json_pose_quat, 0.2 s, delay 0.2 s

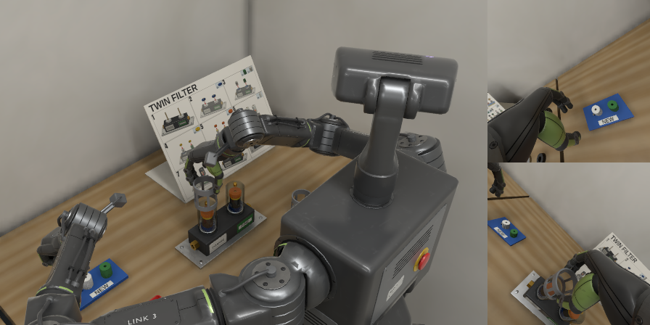R 461 -31 1031, 1 0 -100, 99 16 1, 48, tips 15 15 124, 24 78 125, 7 78 125, -10 42 56, -22 42 51. L 528 306 970, 0 0 -100, -99 -17 0, 47, tips 15 -16 124, 24 -78 125, 6 -77 125, -10 -40 66, -22 -39 60. Base. Camera -261 610 1862, 53 -57 -62, -73 -69 1
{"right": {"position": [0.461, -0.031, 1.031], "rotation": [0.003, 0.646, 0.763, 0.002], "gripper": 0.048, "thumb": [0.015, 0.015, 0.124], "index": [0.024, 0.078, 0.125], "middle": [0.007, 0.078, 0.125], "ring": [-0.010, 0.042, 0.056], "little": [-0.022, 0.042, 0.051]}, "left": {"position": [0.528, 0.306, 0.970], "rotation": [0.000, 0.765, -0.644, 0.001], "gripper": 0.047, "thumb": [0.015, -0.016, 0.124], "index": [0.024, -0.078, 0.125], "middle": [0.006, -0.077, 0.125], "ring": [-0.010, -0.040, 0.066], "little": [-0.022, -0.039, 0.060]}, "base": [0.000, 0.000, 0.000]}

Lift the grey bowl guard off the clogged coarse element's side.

{"right": {"position": [0.413, 0.021, 1.036], "rotation": [-0.001, 0.604, 0.797, 0.001], "gripper": 0.033, "thumb": [0.019, 0.057, 0.110], "index": [0.022, 0.055, 0.120], "middle": [0.006, 0.057, 0.119], "ring": [-0.011, 0.042, 0.056], "little": [-0.021, 0.041, 0.052]}, "left": {"ring": [-0.010, -0.040, 0.067], "little": [-0.021, -0.039, 0.059]}}
